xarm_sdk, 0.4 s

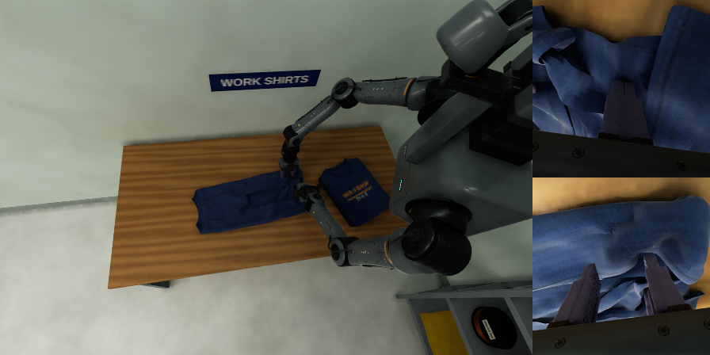R 421 -155 57, -13 17 -98, -81 -59 0, 49. L 335 -100 17, 25 -34 -90, -53 73 -43, 0. Base. Camera 391 502 1271, 9 -44 -89, -93 -36 8
right.set_servo_cartesian([420.8, -154.9, 57.4, 179.9, 12.2, -54.2])
right.set_gripper_position(444)
left.set_servo_cartesian([335.5, -99.8, 17.4, -154.8, 0.0, -144.0])
left.set_gripper_position(0)
base.move(0.0, 0.0, 0.0)

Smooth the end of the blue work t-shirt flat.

right.set_servo_cartesian([420.0, -154.2, 28.5, 180.0, 12.1, -54.3])
left.set_servo_cartesian([334.0, -98.6, 15.6, -155.1, -0.1, -144.0])
left.set_gripper_position(43)
base.move(-0.2, 0.0, 0.0)
